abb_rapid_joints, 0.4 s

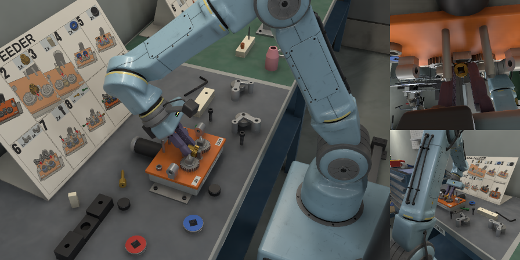R joints -10 22 18 104 -26 110 -18, 367 188 68, -62 -3 -79, 14 -99 -6, 18. Torso joints 355. Camera 63 773 698, 33 -68 -66, -91 -41 -3
MoveAbsJ [-10.4,21.7,18.5,103.8,-26.1,109.7,-17.7], vmax, fine, tool0;
g_MoveTo 17.7;
Set_torso [355.0];

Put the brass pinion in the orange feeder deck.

MoveAbsJ [-10.2,21.4,18.6,103.3,-26.7,110.9,-18.3], vmax, fine, tool0;
g_MoveTo 0.0;
